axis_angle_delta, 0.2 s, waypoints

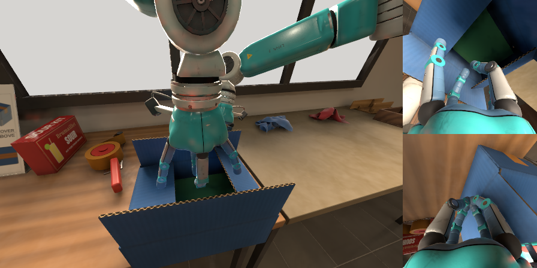R 459 -144 118, -27 28 -92, -78 50 38, 0, tips 0 -5 123, 5 0 123, 0 5 123, -5 0 123. L 325 -64 168, 0 0 -100, 100 -8 0, 7, tips 0 10 123, 62 0 128, 0 -10 123, -73 0 123. Base. Head -16 30. Camera 163 -25 346, 83 -24 -50, -27 -96 0

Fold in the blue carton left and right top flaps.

right position: 0.0 0.0 0.0; thumb: 0.0 3.1 -2.8; index: -4.0 0.0 -4.4; middle: 0.0 -3.9 -4.3; ring: 4.0 0.0 -4.4
left position: 0.1 0.0 -1.6; rotation: 0.10 0.09 -0.99 0.8; gripper: 0.7; thumb: 0.0 0.0 0.0; index: 0.0 0.0 -0.1; middle: 0.0 0.0 0.0; ring: 0.0 0.0 0.0
base: 0.0 0.0 0.0
